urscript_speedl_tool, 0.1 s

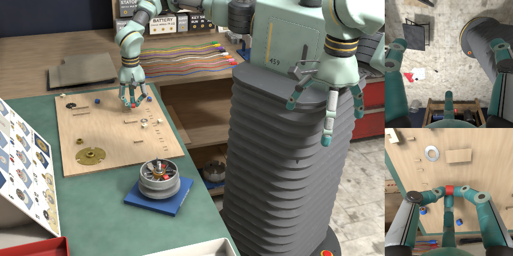R -197 769 1352, 0 100 0, -96 0 29, 6, tips 0 -13 146, 12 8 146, -5 3 145. L 286 468 771, 0 100 0, -73 0 68, 142, tips 0 82 147, 71 -41 147, -71 -41 147. Base. Camera 1601, 1 54 84, 100 -2 0

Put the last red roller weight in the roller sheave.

speedl(in_tool([0.000, 0.000, 0.000, 0.00, 0.00, 0.00]), a=5) # right
rq_move(255) # right
set_thumb([0.000, 0.000, 0.000]) # right
set_index([0.000, 0.000, 0.000]) # right
set_middle([0.000, 0.000, 0.000]) # right
speedl(in_tool([0.000, 0.000, 0.000, 0.00, 0.00, 0.00]), a=5) # left
rq_move(0) # left
set_thumb([0.000, 0.000, 0.000]) # left
set_index([0.000, 0.000, 0.000]) # left
set_middle([0.000, 0.000, 0.000]) # left
set_base([0.000, 0.000, 0.00])
